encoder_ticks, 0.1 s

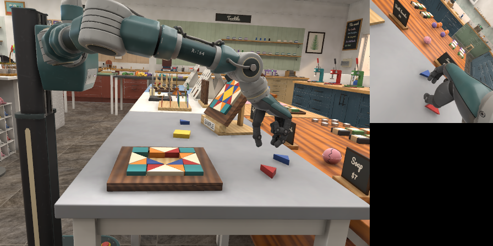R joints 101 56 -115 71 102 -41 -1, 671 -359 66, -1 0 -100, 98 22 -1, 35, tips 15 22 124, 24 72 125, 6 72 125, -10 40 66, -21 40 59. Torso joints 656. Base. Camera 387 -1028 261, 8 97 -22, 100 -7 5
3201,2691,745,2855,3203,1578,2036,35,15,22,124,24,72,125,6,72,125,-10,40,66,-21,40,59,656,0,0,2048

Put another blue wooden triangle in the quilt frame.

3108,2577,846,2646,3339,1530,1784,35,14,22,124,24,72,125,6,72,125,-10,40,66,-21,40,59,656,0,0,2048
